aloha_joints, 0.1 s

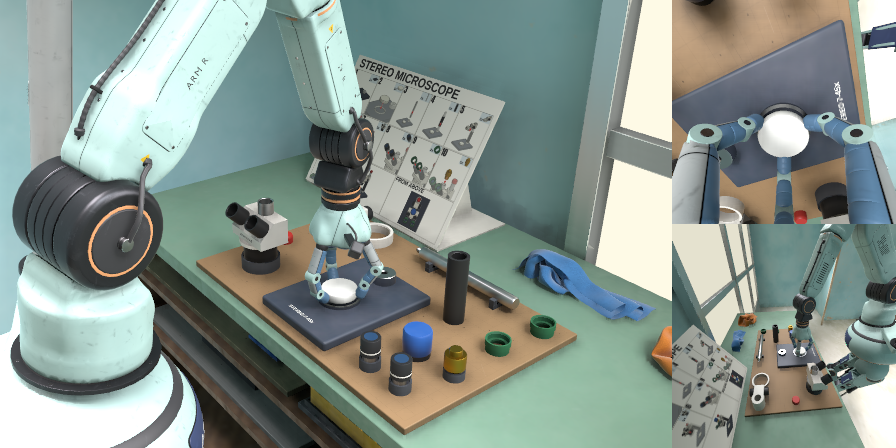R joints -35 30 121 -10 23 -106, 321 242 52, 0 1 -100, -87 50 1, 52, tips 0 -34 146, 29 16 146, -31 18 146. Torso joints 280. Base. Camera 40 -801 701, 23 87 -44, 97 -25 1
[-0.608, 0.521, 2.108, -0.175, 0.407, -1.854, 0.37, 0.000, -0.034, 0.146, 0.029, 0.016, 0.146, -0.031, 0.018, 0.146, 0.280, 0.000, 0.000, 0.000]

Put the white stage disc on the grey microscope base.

[-0.614, 0.530, 2.108, -0.199, 0.401, -1.826, 0.27, 0.000, -0.019, 0.142, 0.011, 0.006, 0.139, -0.011, 0.005, 0.139, 0.280, 0.000, 0.000, 0.000]
